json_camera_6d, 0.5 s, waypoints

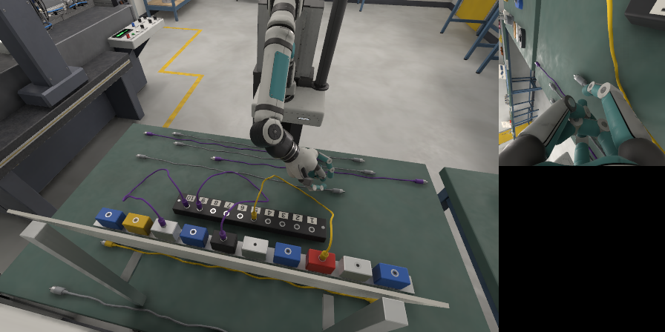R 229 46 720, 74 53 43, -45 -10 89, 25, tips 0 23 110, 14 -4 147, -16 -18 82, -8 12 146, -23 -8 146. Base. Camera 619, 0 -66 -75
{"arm": {"position": [0.229, 0.046, 0.720], "rotation": [-0.509, 0.845, -0.164, -0.448, -0.097, 0.889], "gripper": 0.025, "thumb": [0.000, 0.023, 0.110], "index": [0.014, -0.004, 0.147], "middle": [-0.016, -0.018, 0.082], "ring": [-0.008, 0.012, 0.146], "little": [-0.023, -0.008, 0.146]}, "base": [0.000, 0.000, 0.000]}

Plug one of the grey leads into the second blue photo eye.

{"arm": {"position": [0.253, 0.062, 0.734], "rotation": [-0.510, 0.844, -0.168, -0.443, -0.091, 0.892], "gripper": 0.026, "thumb": [0.000, 0.028, 0.100], "index": [0.014, -0.004, 0.147], "middle": [-0.013, -0.017, 0.093], "ring": [-0.008, 0.012, 0.147], "little": [-0.023, -0.008, 0.146]}, "base": [0.000, 0.000, 0.000]}
